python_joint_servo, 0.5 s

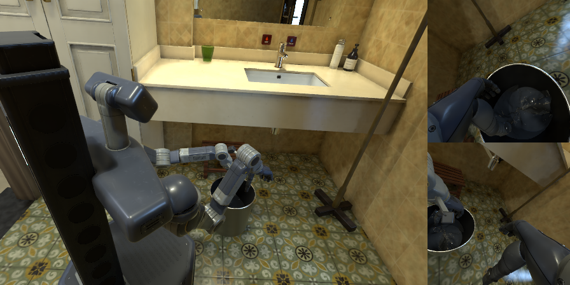R joints -13 45 14 108 -11 -114 -8, 513 -186 490, 0 0 -100, 100 0 0, 96, tips 15 -12 123, 21 106 124, 4 106 125, -13 107 122, -28 104 102. L joints 5 54 -53 60 33 -71 17, 600 4 296, -16 7 -99, -91 38 17, 71, tips 15 -4 124, 21 -90 125, 4 -90 125, -12 -91 121, -27 -91 108. Torso joints 34. Camera -177 -577 1174, 61 58 -54, 72 -69 6
right.servo_j([-0.233, 0.788, 0.249, 1.882, -0.190, -1.991, -0.143])
right.gripper.move(0.096)
right.move_thumb(0.015, -0.012, 0.123)
right.move_index(0.021, 0.106, 0.124)
right.move_middle(0.004, 0.106, 0.125)
right.move_ring(-0.013, 0.107, 0.122)
right.move_little(-0.028, 0.104, 0.102)
left.servo_j([0.086, 0.945, -0.932, 1.045, 0.578, -1.239, 0.303])
left.gripper.move(0.071)
left.move_thumb(0.015, -0.004, 0.124)
left.move_index(0.021, -0.090, 0.125)
left.move_middle(0.004, -0.090, 0.125)
left.move_ring(-0.012, -0.091, 0.121)
left.move_little(-0.027, -0.091, 0.108)
torso.move(0.034)

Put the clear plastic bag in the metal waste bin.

right.servo_j([-0.233, 0.786, 0.250, 1.883, -0.190, -1.989, -0.143])
left.servo_j([0.087, 1.098, -0.890, 1.137, 0.661, -1.448, 0.335])
left.gripper.move(0.096)
left.move_thumb(0.015, 0.013, 0.123)
left.move_index(0.021, -0.104, 0.125)
left.move_middle(0.004, -0.107, 0.125)
left.move_ring(-0.012, -0.105, 0.121)
left.move_little(-0.028, -0.104, 0.102)
